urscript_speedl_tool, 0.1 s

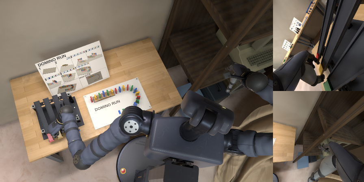R 513 884 447, 0 100 0, 19 0 98, 96, tips 15 -12 123, 21 106 124, 4 106 125, -13 107 122, -28 104 102. L -361 1407 289, 12 96 -27, 92 -1 39, 23, tips 15 -20 124, 15 -73 125, 6 -44 74, -9 -41 65, -21 -39 59. Base. Camera 1470, 8 92 39, 100 -9 0

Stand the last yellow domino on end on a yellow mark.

speedl(in_tool([0.000, 0.000, 0.000, 0.00, 0.00, 0.00]), a=5) # right
rq_move(0) # right
set_thumb([0.000, 0.000, 0.000]) # right
set_index([0.000, 0.000, 0.000]) # right
set_middle([0.000, 0.000, 0.000]) # right
set_ring([0.000, 0.000, 0.000]) # right
set_little([0.000, 0.000, 0.000]) # right
speedl(in_tool([0.010, -0.002, 0.015, 0.00, 0.00, 0.00]), a=5) # left
rq_move(193) # left
set_thumb([0.000, 0.000, 0.000]) # left
set_index([0.000, 0.000, 0.000]) # left
set_middle([0.000, 0.000, 0.000]) # left
set_ring([0.000, 0.000, 0.000]) # left
set_little([0.000, 0.000, 0.000]) # left
set_base([0.000, 0.000, 0.00])
